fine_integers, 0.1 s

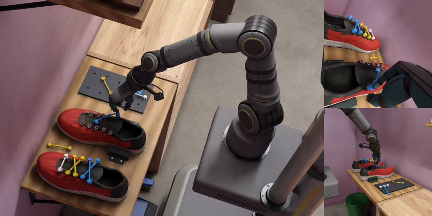R 455 41 115, -5 -4 -100, 82 57 -6, 6, tips 13 26 104, 13 52 105, 6 37 63. Base. Camera 217 901 1515, 7 -54 -84, -95 -30 11
45516,4139,11462,-14366,-27599,899,601,1276,2567,10441,1288,5177,10525,550,3679,6263,0,0,0

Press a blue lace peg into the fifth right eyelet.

45293,4303,10852,-14295,-27568,958,706,1265,2491,10405,1276,5397,10569,547,3678,6271,-26,-1,1
